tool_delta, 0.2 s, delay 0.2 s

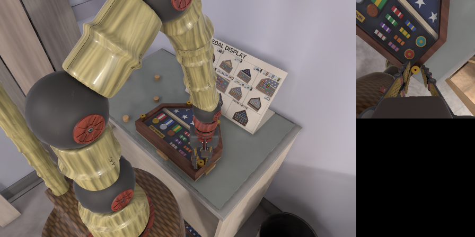R 83 803 515, 1 100 1, 100 -1 0, 31. Base. Camera 909, 0 74 67, 100 0 0

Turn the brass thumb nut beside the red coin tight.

R500500500500500384500 B500500500
